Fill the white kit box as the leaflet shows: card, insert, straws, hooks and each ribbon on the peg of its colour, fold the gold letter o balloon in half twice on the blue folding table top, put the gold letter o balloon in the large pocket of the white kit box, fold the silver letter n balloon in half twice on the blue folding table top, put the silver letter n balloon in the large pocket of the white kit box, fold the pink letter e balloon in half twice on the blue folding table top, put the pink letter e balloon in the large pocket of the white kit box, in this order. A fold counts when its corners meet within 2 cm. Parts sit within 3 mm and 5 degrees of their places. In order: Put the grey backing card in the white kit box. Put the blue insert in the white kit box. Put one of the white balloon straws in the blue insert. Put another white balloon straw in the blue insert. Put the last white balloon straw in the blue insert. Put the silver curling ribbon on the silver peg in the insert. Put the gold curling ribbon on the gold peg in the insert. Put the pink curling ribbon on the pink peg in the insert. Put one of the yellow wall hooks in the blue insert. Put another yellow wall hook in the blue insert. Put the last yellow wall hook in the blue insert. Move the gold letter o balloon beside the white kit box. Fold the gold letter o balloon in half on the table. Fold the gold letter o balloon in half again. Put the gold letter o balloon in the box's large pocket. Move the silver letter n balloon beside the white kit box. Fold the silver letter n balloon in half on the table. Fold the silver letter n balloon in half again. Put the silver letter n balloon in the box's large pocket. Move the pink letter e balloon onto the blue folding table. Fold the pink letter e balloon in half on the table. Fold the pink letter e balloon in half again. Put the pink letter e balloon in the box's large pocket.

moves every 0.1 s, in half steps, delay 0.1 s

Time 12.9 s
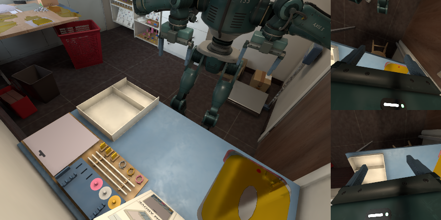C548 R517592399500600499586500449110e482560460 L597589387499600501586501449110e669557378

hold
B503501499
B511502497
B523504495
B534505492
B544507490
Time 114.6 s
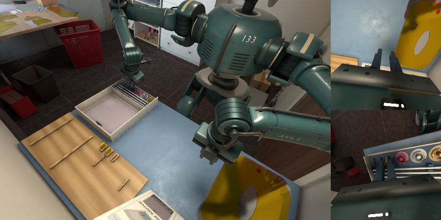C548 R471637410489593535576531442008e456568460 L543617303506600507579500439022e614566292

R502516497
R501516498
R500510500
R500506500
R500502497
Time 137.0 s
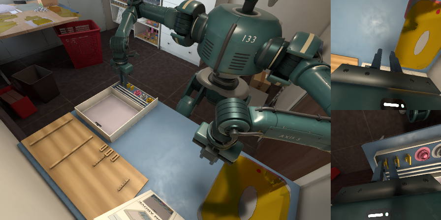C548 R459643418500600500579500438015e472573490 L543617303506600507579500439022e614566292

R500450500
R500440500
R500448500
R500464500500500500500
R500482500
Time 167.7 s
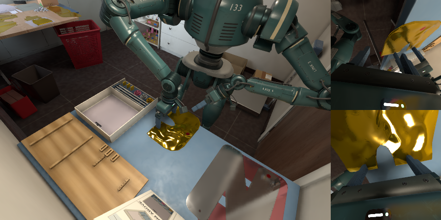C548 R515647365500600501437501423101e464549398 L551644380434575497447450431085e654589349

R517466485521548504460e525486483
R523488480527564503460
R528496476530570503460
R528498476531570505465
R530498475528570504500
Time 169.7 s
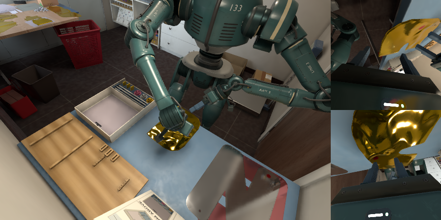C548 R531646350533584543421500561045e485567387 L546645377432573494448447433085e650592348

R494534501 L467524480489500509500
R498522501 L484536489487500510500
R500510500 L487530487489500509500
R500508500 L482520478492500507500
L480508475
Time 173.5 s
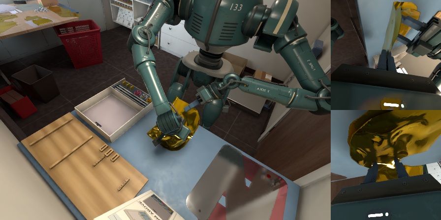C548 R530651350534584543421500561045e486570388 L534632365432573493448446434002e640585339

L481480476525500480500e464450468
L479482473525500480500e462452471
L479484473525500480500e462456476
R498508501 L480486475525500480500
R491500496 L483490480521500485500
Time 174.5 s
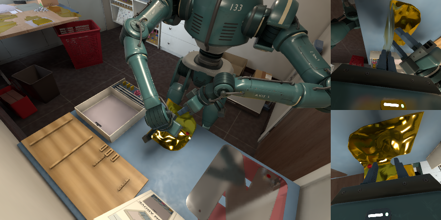C548 R516641350533585542421500561045e475562391 L526626356453585521439486422002e626571331

R404450550485500514500 L492504491513500487500
R412464564476500521500 L489506486521500481500
R421474568472500524500 L485508479533500473500
R434480565472500524500 L479510473542500468500
R455488550478498518500e451470571 L476514468543500467500
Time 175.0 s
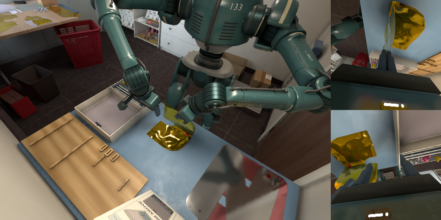C548 R493631367516596521421500562080e452540412 L522627350470585543440518422002e614573330

R473492532486498511500e467494550 L477516469542500466500
R486496515492500507500 L476518472538500470500
R496498505 L479520473533500473508
L485518479522498482500
L489512486506498494520
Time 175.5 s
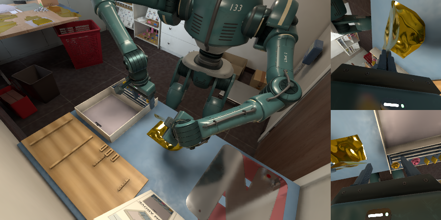C548 R489629371510599514421500562080e448539419 L516632343491571570449557436010e588578336

L492512486495498503500
L493514483490500506516
L486520480485500509500
L481526476480500514500
R504502495 L491514477484500512500
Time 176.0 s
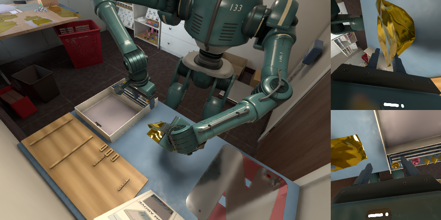C548 R489629371511598514421500562080e448539418 L513636339485577562445546430034e587578337

R513504483498500501500 L509488483
R531510466495500503500 L531466477493500500500e539472479
R549514445492500507500 L555456463486502496540e558458473
R563518430491500508500 L583466439469506495540e578454470
R571520420489500509500 L609492417450512490540e591450474
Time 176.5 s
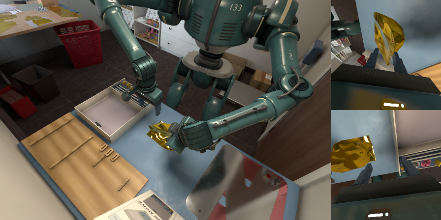C548 R499633360507599509421500561080e457541407 L524629329486586549443534425049e600570331

R570520421489500509500 L621508405442514488500e594454482
R564518427488500507500 L621512403439514487500e593462492
R551512442491500505500 L602524417447512489500e573476498
R533508462493500504500 L570546442463510492500
R517506481 L537556469480506493500
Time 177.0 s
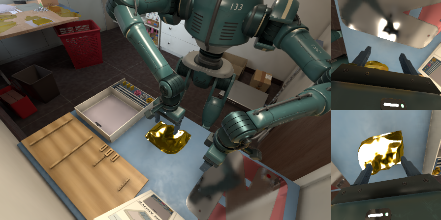C548 R515637342500600501421499561080e473545392 L553636306499600503436502423080e622563329

L512548488
L502530499
R500500500
L500502500
hold
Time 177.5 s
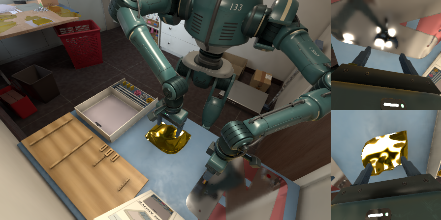C548 R515637342500600500421500562080e474545392 L554643305500600500436500423080e622566330

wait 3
L498498501
hold
hold
R502500499500500500460
R515504502500500500460
R532508507500500500460
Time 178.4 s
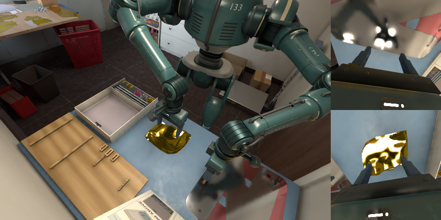C548 R516637342500600500421500562075e475546392 L554643305500600500436500423080e622566330

R553512511500500500464
R565518512
R547528509
R521536504
R507532503
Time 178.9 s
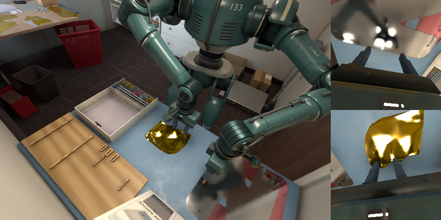C548 R528643344500600500421500561035e482549388 L554643305500600500436500423080e622566330

R506522506
R508516509
R509514511
R507514512500498500500
R507512512
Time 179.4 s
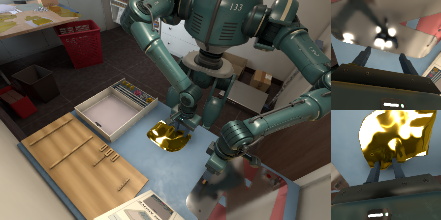C548 R530648346500600500421500561035e484552387 L554642305500600500436500423080e622566330

hold
R501498502
R500488500
R497476499500500500540
R485460495500500500540
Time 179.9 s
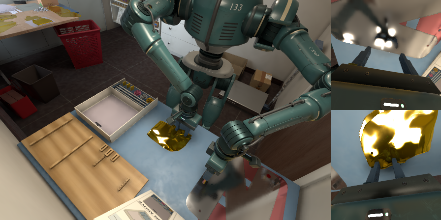C548 R531648347500600500421500561036e483550387 L554643305500600500436500423080e622566330

R471452490500500500539
R451460485
R439472480
R448484482
R465492488
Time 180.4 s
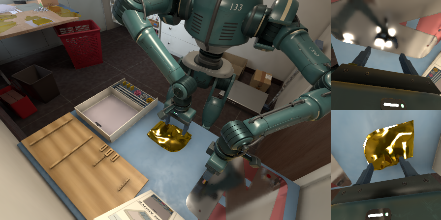C548 R520638344500600500421500561080e475545392 L554643305500600500436500423080e622566330

R484496496
hold
hold
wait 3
R502500499
hold
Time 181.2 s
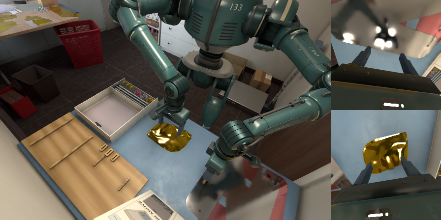C548 R516637343500600500421500561080e474545392 L554643305500600500436500423080e622566330

hold
hold
hold
R499514498500502500500
R498532497
R500548496
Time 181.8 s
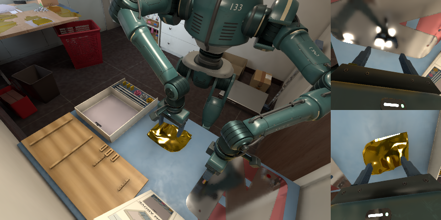C548 R516640342500600500421500562080e475547391 L554643305500600500436500423080e622566330

R500556496500502500500
R499548498
R500534500
R500524500
R500516500
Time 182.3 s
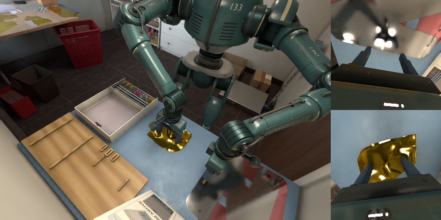C548 R516651342500600500422500562080e477555390 L554642305500600500436500423080e622566330

R500510500
hold
hold
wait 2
R500508500500492500500
R501508502500484500500
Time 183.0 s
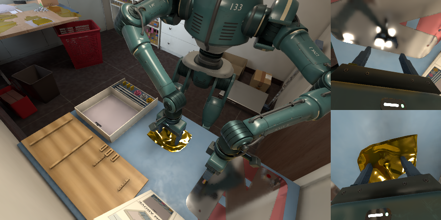C548 R516652342500600500420500561080e477555390 L554642305500600500436500423080e622566330

R503508505500472500500
R503508510500458500500 L500500500
R505508513500444500500
R506508515502432499500e498500501
R510508517502428499500
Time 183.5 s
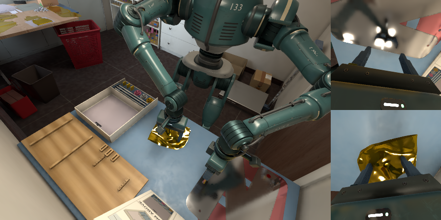C548 R518652344500600500402500522080e476555390 L554642305500600500436500423080e622566330

R511508519500428500500
R512508521500428500500
R513508522502428499500
R513508522502428499500
R514508524500428500500
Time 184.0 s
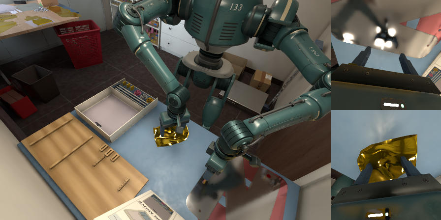C548 R521652348500600499410500456080e475555391 L554642305500600500436500423080e622566330

R514508524500430500500
R514508527502430499500
R514508527503428501500e502498496
R515508526501428502500e507496496
R516508528502428499500e504496500
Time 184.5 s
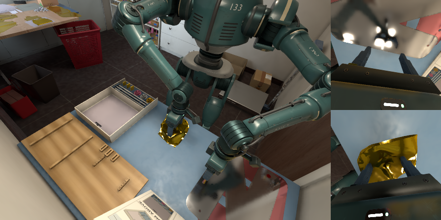C548 R525652354500600499456499410079e476554391 L554642305500600500436500423080e622566330

R515508529502428499500e502502499
R516508528500428500500e502504499
R517508529500428500500e505502497
R517508529501428502500e509498495 Le500496500
R517508529501428502500e507500496
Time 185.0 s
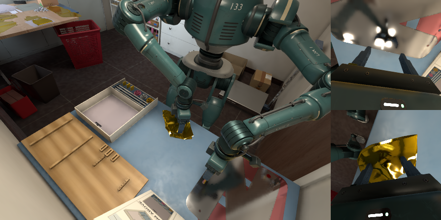C548 R530652361500600499521499402079e477553390 L554642305500600500436500423080e622565330

R516508530502428499500e507498496 Le499498498
R515508529502430499500
R514508527501438502500
R512508523500450500500
R508508518502466499500
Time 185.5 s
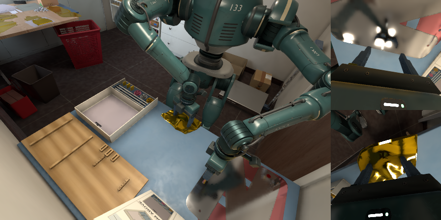C548 R534652367500600499572499431079e479551389 L554642305500600500436500423080e622565329

R504508511502478499500
hold
R500508504500496500500
hold
hold
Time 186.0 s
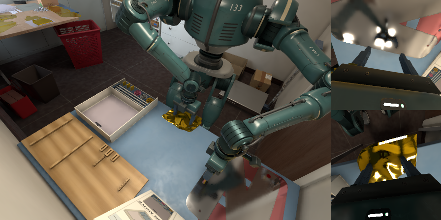C548 R535652369500600499579499438079e479551389 L554642305500600500436500423080e622565329

R499492503
R499472503
R500450500500502500500
R501440502498508501490
R503454505490526499500
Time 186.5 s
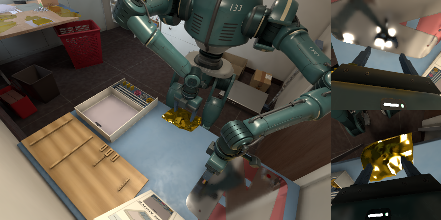C548 R535642369500600499577499436079e477545391 L554642305500600500436500423080e622565329

R502480511483544499500
R503494512477558497500
R504500514476564495500
R505500516475568496500
R503502517476570498500
